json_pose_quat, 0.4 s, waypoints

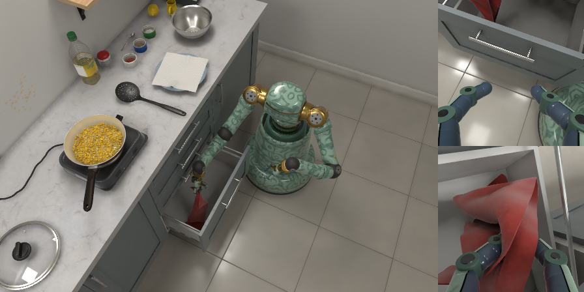R 613 -254 450, 49 14 -86, 87 -20 46, 0, tips 0 -3 98, 0 5 98. L 429 40 616, 20 -64 -74, -95 -31 0, 30, tips 0 21 96, 0 -20 97. Camera 1258 266 2193, -47 -27 -84, -45 89 -3
{"right": {"position": [0.613, -0.254, 0.450], "rotation": [0.106, 0.737, 0.622, 0.241], "gripper": 0.000, "thumb": [0.000, -0.003, 0.098], "index": [0.000, 0.005, 0.098]}, "left": {"position": [0.429, 0.040, 0.616], "rotation": [0.211, 0.756, -0.548, 0.288], "gripper": 0.030, "thumb": [0.000, 0.021, 0.096], "index": [0.000, -0.020, 0.097]}}

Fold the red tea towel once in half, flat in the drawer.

{"right": {"position": [0.596, -0.256, 0.432], "rotation": [0.106, 0.733, 0.634, 0.221], "thumb": [0.000, 0.020, 0.082], "index": [0.000, -0.026, 0.075]}, "left": {"rotation": [0.211, 0.755, -0.549, 0.290], "thumb": [0.000, 0.020, 0.096]}}
